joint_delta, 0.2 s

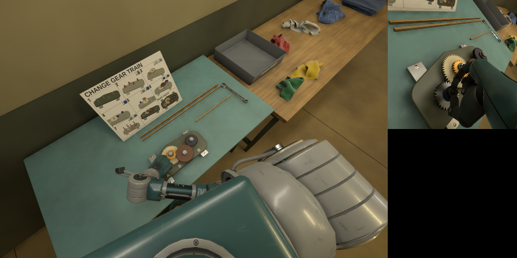R joints -2 2 -59 102 -37 -108 99, 305 43 910, 0 1 -100, 66 -76 0, 4, tips 10 34 107, 19 61 109, 6 45 63, -10 43 56, -22 42 51. Torso joints 914. Base. Camera 108 -28 1615, 40 -19 -90, -43 -90 0

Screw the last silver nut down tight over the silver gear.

R492485515490490484526496t512529478i505472477m500500500r500500501l500500500 B500500500
